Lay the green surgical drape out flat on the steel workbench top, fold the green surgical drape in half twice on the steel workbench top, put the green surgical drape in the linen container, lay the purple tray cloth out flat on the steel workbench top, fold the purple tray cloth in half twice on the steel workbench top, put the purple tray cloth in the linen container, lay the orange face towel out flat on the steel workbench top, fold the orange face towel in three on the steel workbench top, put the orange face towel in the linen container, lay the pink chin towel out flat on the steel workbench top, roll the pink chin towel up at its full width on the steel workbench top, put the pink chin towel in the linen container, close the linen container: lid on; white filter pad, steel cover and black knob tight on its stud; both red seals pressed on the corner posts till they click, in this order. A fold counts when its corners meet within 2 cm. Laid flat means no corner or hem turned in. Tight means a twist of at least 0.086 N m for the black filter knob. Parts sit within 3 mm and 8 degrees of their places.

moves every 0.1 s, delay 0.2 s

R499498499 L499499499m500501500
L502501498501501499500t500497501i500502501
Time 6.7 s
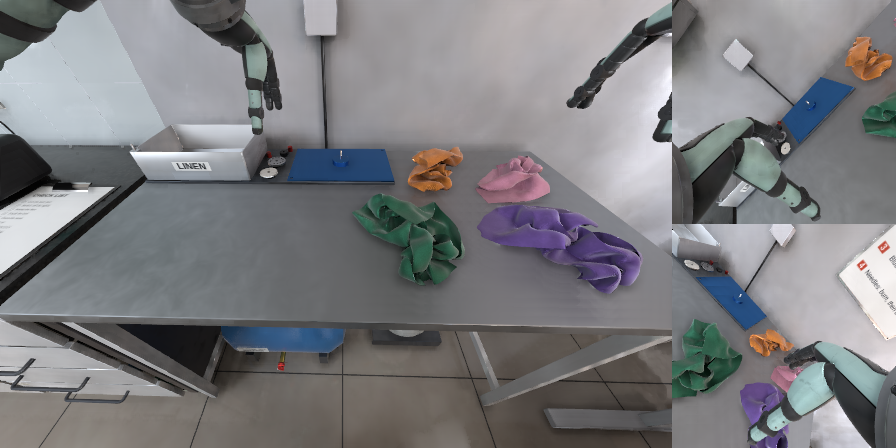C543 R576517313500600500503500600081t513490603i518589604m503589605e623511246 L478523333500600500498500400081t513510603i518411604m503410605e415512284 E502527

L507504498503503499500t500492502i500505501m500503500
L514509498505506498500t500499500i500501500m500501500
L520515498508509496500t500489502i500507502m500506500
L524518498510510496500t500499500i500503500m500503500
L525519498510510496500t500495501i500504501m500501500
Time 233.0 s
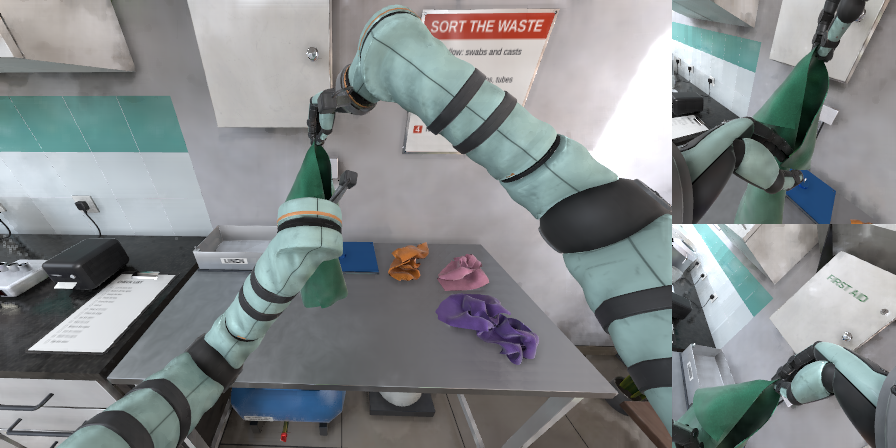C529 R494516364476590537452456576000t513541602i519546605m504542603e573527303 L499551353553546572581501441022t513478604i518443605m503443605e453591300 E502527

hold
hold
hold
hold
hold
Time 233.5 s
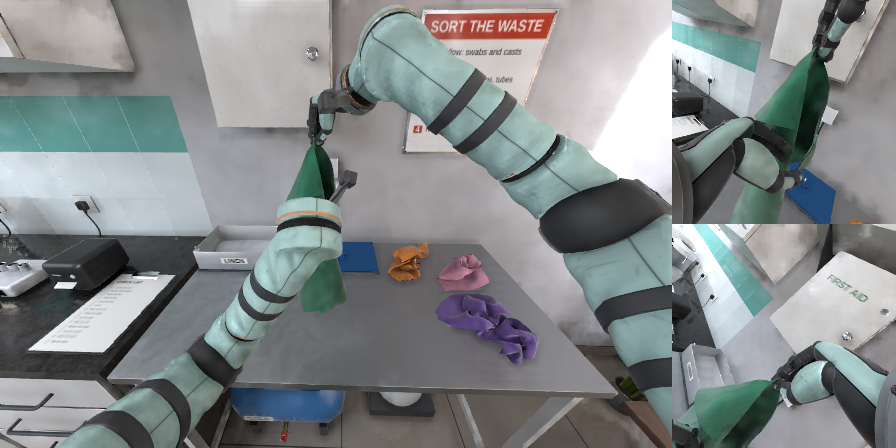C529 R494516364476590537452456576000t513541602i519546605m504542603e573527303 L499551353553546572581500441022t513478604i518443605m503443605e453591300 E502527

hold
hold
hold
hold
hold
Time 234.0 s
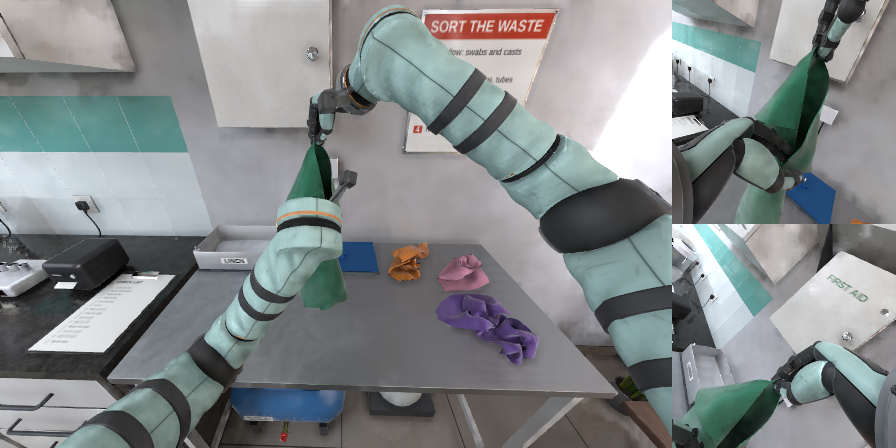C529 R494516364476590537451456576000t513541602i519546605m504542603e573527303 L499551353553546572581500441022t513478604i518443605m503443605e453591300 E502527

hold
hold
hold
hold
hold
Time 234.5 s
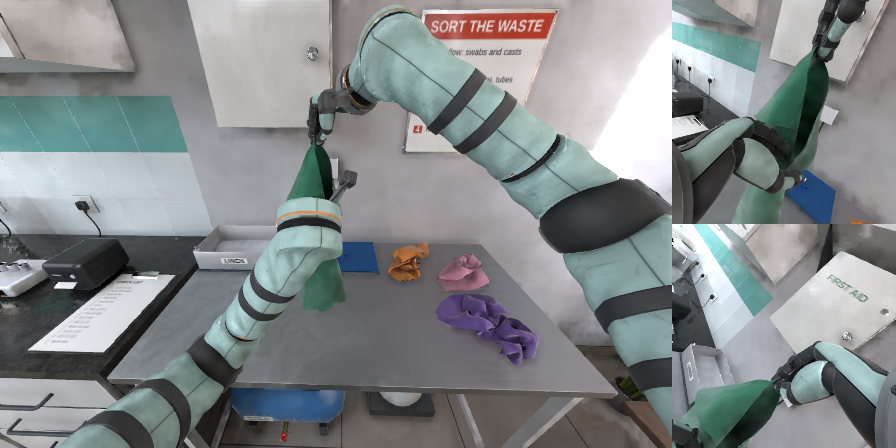C529 R494516364476590537452456576000t513541602i519546605m504542603e573527303 L499551353553546572581500441022t513478604i518443605m503443605e453591300 E502527

hold
hold
hold
hold
hold
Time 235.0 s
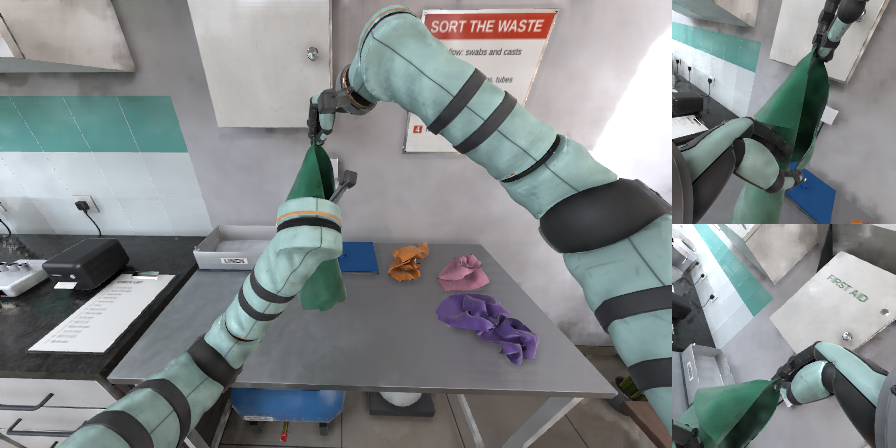C529 R494516364476590537452456576000t513541602i519546605m504542603e573527303 L499551353553546572581500441022t513478604i518443605m503443605e453591300 E502527

hold
hold
hold
hold
hold
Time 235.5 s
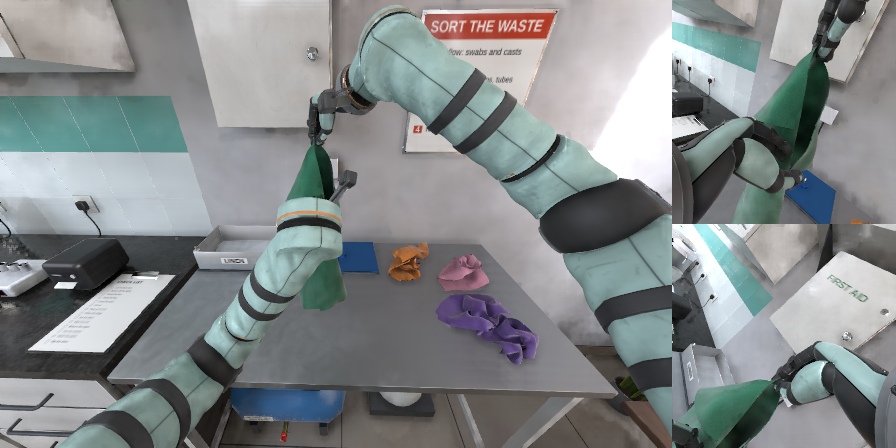C529 R494516364476590537452456576000t513541602i519546605m504542603e573527303 L499551353553546572581500441022t513478604i518443605m503443605e453591300 E502527

hold
hold
hold
hold
hold
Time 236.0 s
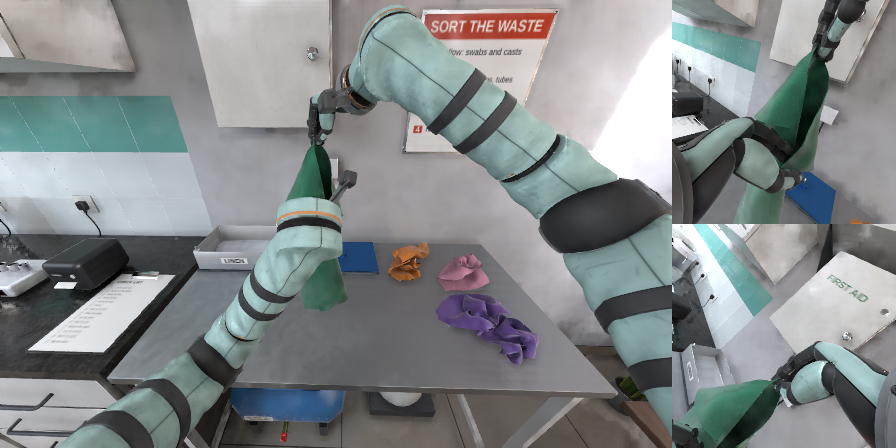C529 R494516364476590537452456576000t513541602i519546605m504542603e573527303 L499551353553546572581500441022t513478604i518443605m503443605e453591300 E502527

hold
hold
hold
hold
hold
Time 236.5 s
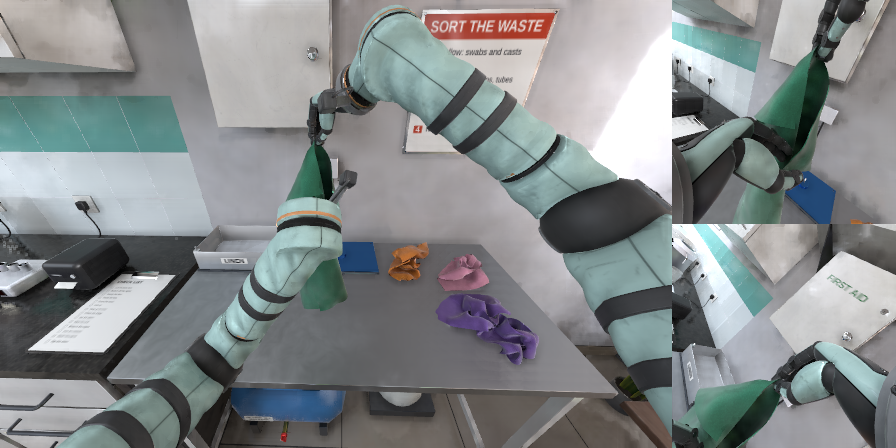C529 R494516364476590537452456576000t513541602i519546605m504542603e573527303 L499551353553546572581500441022t513478604i518443605m503443605e453591300 E502527

hold
hold
hold
hold
hold
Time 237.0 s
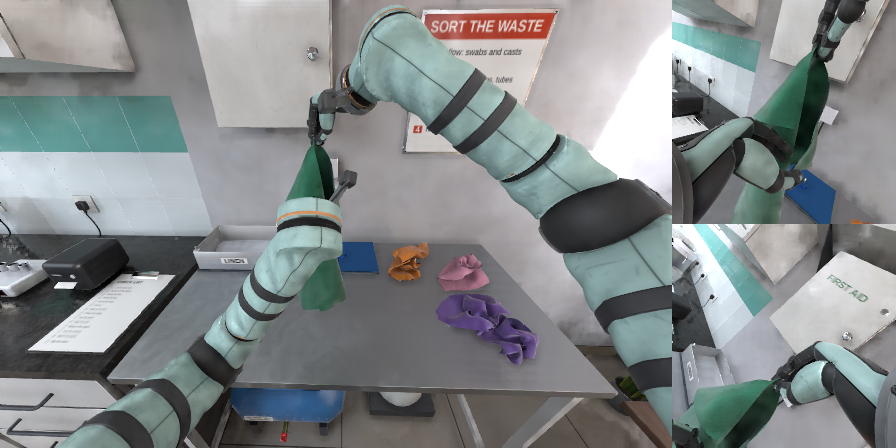C529 R494516364476590537451456576000t513541602i519546605m504542603e573527303 L499551353553546572581500441022t513478604i518443605m503443605e453591300 E502527

hold
L501500500
L503501502
L505502504
L506502505
L505502504
L503501503
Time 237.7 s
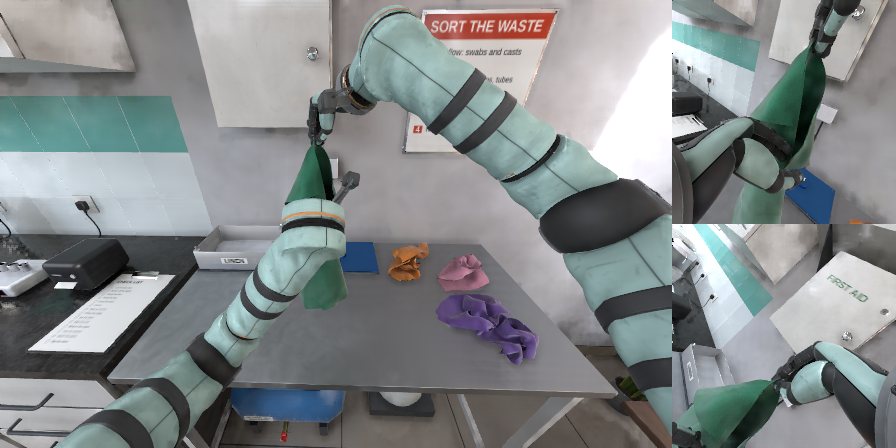C529 R494516364476590537452456576000t513541602i519546605m504542603e573527303 L500552354552546572581501441022t513478604i518443605m503443605e452590300 E502527

L502500501
hold
hold
hold
hold
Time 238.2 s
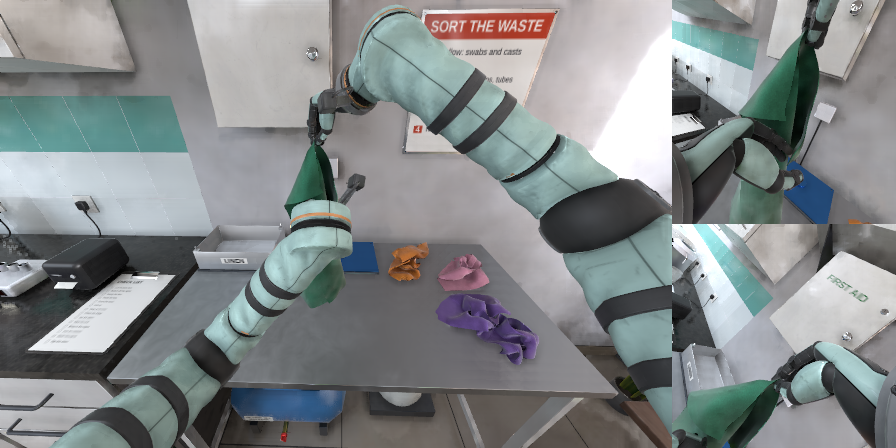C529 R494516364476590537451456576000t513541602i519546605m504542603e573527303 L502553356553546572581501441022t513478604i518443605m503443605e452590301 E502527

hold
hold
hold
hold
hold
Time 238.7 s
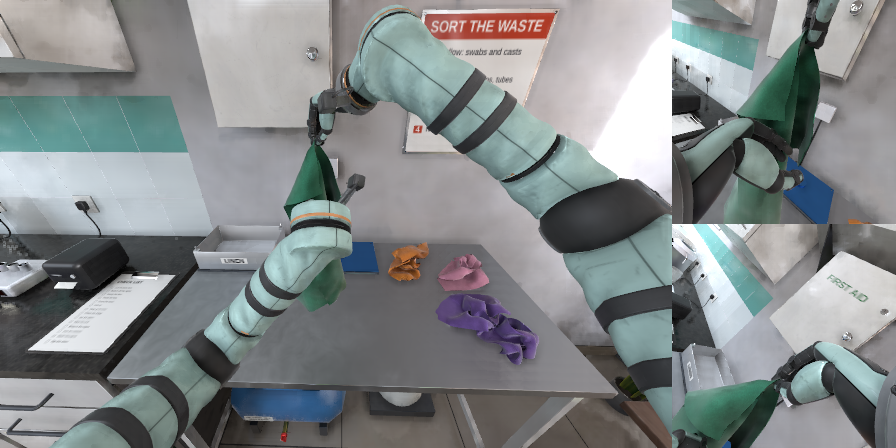C529 R494516364476590537452456576000t513541602i519546605m504542603e573527303 L502553356553546572581500441022t513478604i518443605m503443605e452590301 E502527

hold
hold
hold
hold
hold
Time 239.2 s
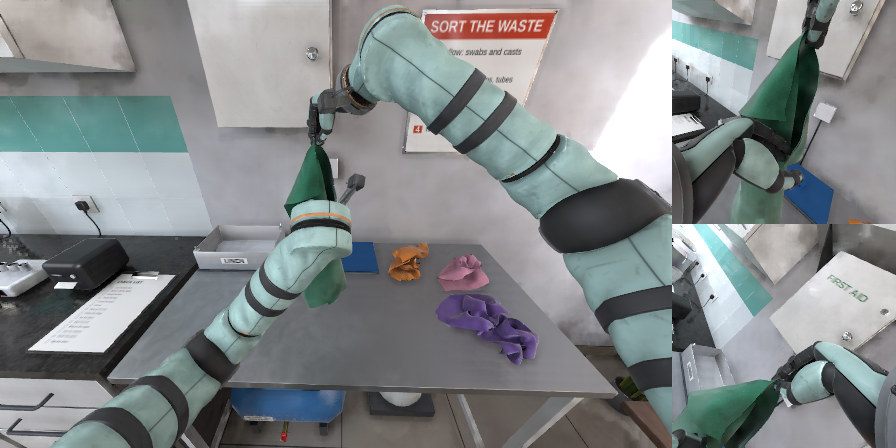C529 R494516364476590537452456576000t513541602i519546605m504542603e573527303 L502553356553546572581500441022t513478604i518443605m503443605e452590301 E502527

hold
hold
hold
hold
hold
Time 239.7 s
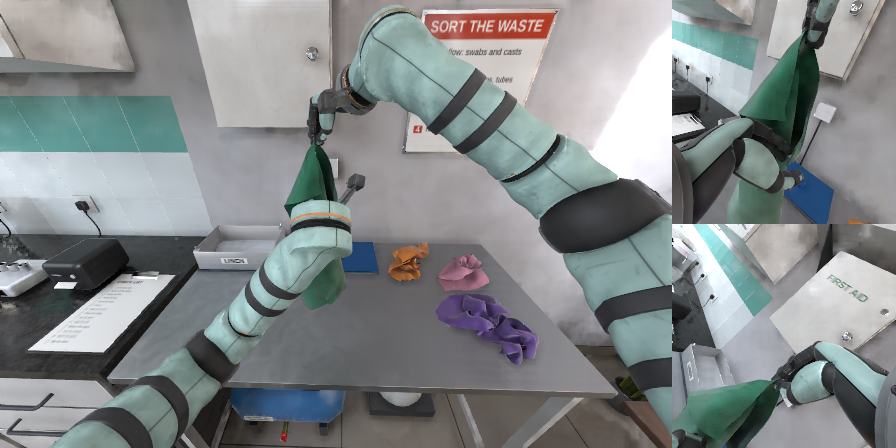C529 R494516364476590537451456576000t513541602i519546605m504542603e573527303 L502553356553546572581500441022t513478604i518443605m503443605e452590301 E502527

hold
hold
hold
hold
hold
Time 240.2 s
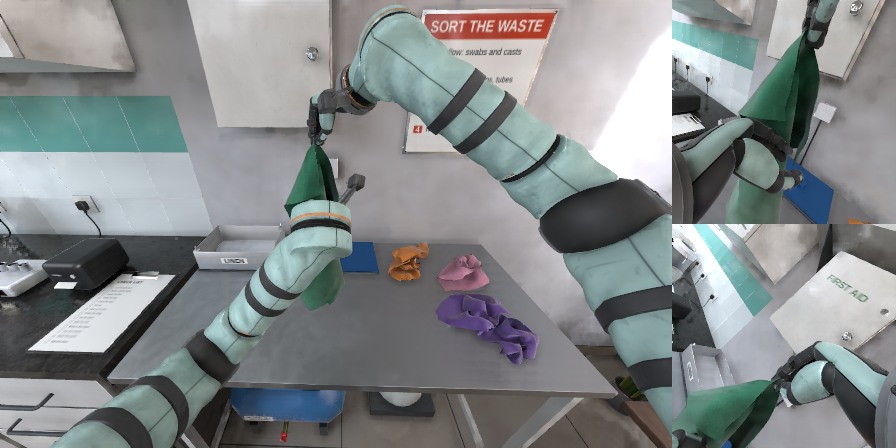C529 R494516364476590537451456576000t513541602i519546605m504542603e573527303 L502553356553546572581500441022t513478604i518443605m503443605e452590301 E502527

hold
hold
hold
hold
hold
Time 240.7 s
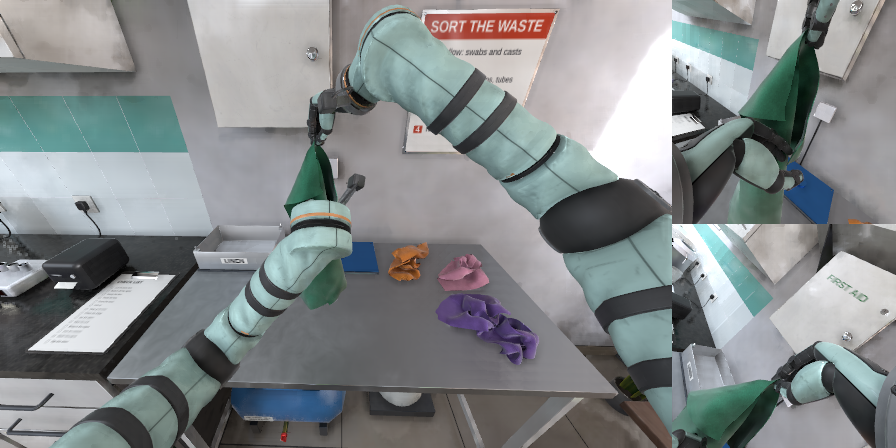C529 R494516364476590537452456576000t513541602i519546605m504542603e573527303 L502553356553546572581500441022t513478604i518443605m503443605e452590301 E502527

hold
hold
hold
hold
hold
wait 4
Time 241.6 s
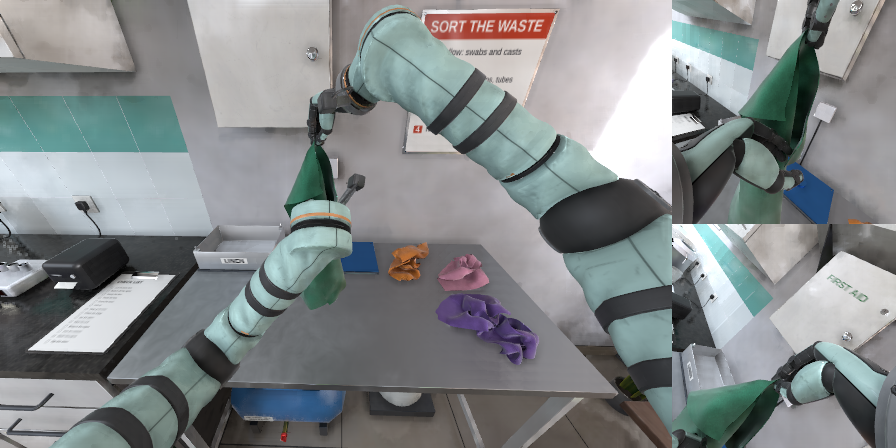C529 R494516364476590537452456576000t513541602i519546605m504542603e573527303 L502553356553546572581500441022t513478604i518443605m503443605e452590301 E502527

hold
hold
hold
hold
hold
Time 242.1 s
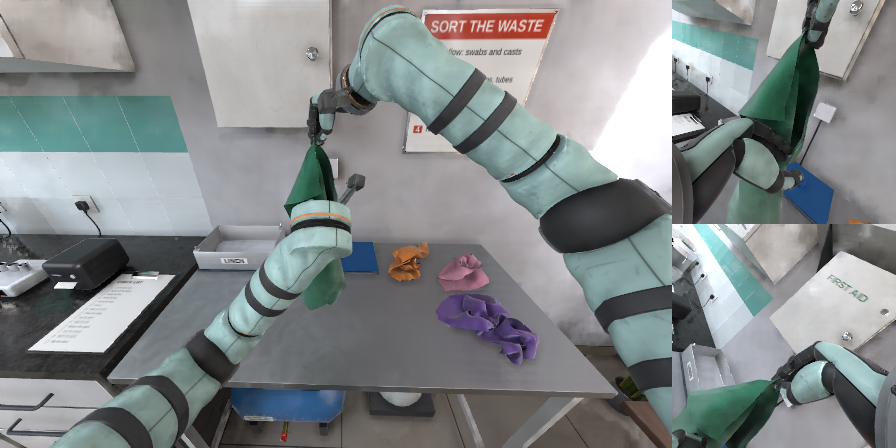C529 R494516364476590537451456576000t513541602i519546605m504542603e573527303 L502553356553546572581500441022t513478604i518443605m503443605e452590301 E502527

hold
hold
hold
hold
R502498502500502500500 L499498497
R506498507499504500500 L499497496
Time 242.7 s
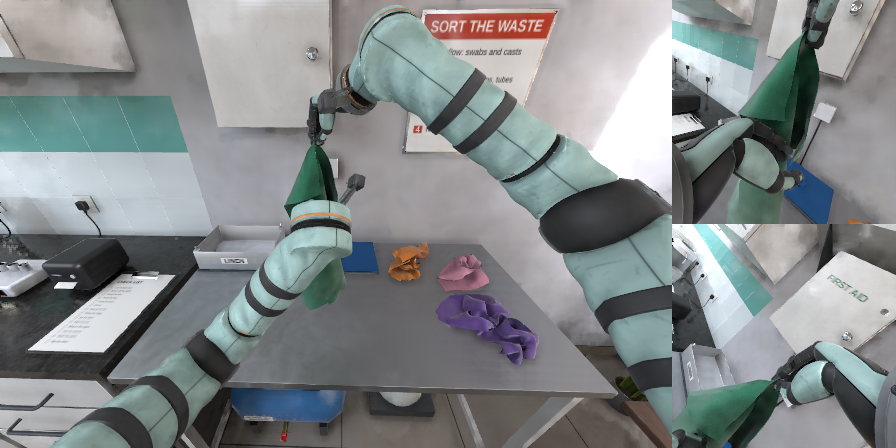C529 R494516364476590537451456576000t513541602i519546605m504542603e573527303 L502553356553546572581500441022t513478604i518443605m503443605e452590301 E502527

R509498512499507500500 L498496495
R511498516499509499500 L497496493
R511498515499510499500 L496496493
R510497512499510499500 L496496495
R509498507499510500500 L495496496500502500500
